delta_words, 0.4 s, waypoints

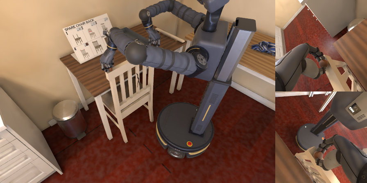R 96 669 1074, -18 98 8, 88 20 -44, 21, tips 14 29 124, 24 64 125, 6 65 125, -10 43 56, -22 42 51. L -193 669 826, 15 98 13, 77 -20 61, 21, tips 13 -30 123, 24 -65 125, 6 -67 125, -10 -43 56, -22 -42 51. Base. Camera 1641, -2 74 67, 100 2 0

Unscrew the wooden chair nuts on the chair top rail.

R down 4 away 2 ccw 52 close 15t502525491i497488496m500489495r501499501l501500500 L down 4 away 4 ccw 50 close 14t509477492i498511497m500512496r500500500l501501501 B500500500
